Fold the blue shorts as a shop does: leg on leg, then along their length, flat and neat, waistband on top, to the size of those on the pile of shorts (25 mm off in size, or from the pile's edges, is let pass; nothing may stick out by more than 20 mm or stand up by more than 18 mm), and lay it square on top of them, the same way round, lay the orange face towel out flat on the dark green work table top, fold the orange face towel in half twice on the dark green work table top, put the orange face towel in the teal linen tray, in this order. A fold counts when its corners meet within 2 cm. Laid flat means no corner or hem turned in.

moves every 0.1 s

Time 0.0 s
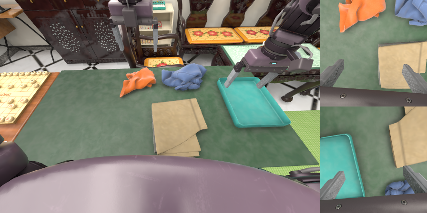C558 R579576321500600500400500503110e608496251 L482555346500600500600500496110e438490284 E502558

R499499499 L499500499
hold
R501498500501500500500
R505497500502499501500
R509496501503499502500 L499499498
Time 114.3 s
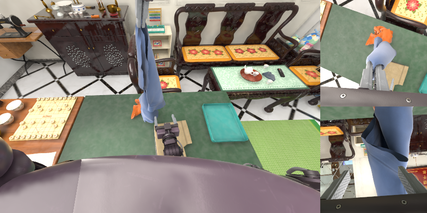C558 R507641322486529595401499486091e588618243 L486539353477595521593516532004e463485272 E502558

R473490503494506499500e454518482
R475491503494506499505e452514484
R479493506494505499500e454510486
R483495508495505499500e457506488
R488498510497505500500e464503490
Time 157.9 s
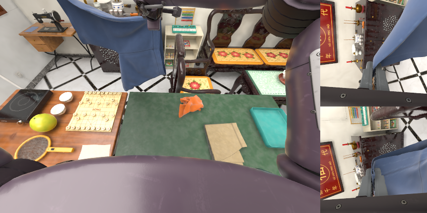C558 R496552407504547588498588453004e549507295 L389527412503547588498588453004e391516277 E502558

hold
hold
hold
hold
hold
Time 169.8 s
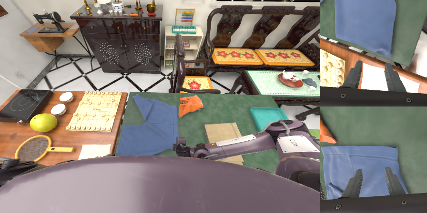C558 R531682295502587549497549413042e608588277 L424682270505586552506551414042e373566245 E502558

R504470511496500500500e523506460 L504472521496497496500
R504473515498500500506e512510468 L505475529497497496505
R504481513499501500500e505509479 L504482524499498497500
R503492507 L502492510
R501498501500500500500 L501498501500500499500
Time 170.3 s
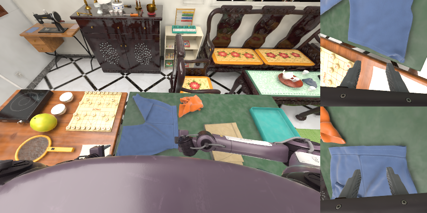C558 R533671301502590544496544410048e615592262 L426671281508587548512547413047e371553241 E502558

R500499499500500500497
hold
hold
R501500499500500500507
L501500499500500500503
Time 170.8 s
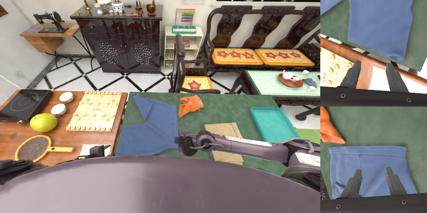C558 R533671301502590544496544410045e614592261 L426671281508587548512547413047e371552242 E502558

hold
hold
L500499499500500500494
R500498501 L501497503
R500490508499499500500e496509494 L504489519499499498500
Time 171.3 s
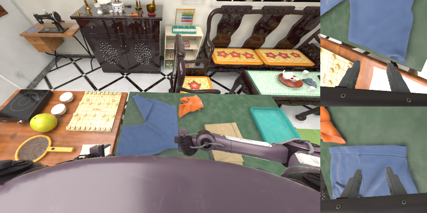C558 R533670302502590544497544410045e614593261 L426671282508587548513547412050e371552242 E502558

R502482515498499500500e489519489 L507482535498498496504
R504478520497500500500 L506477541498497495500
R506480520497501500500e476528495 L505476538498497495500
R506485514498501500500 L504481528498498497500
R502488510e489503516 L503488518499499498500
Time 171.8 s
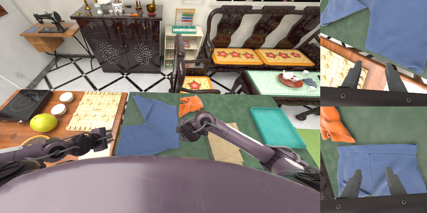C558 R534660311501591540497540409045e606604257 L428661300513588546520543412044e371547239 E502558

R498490506499500500500e499483535 L504491513499499498500
R502492506e507466547 L503492513
R507493507e507469536 L503492514499499499500
R505492508498500500500e502478524 L504490517499499498500
R503485512497500500500e499472527 L507483526499498497500
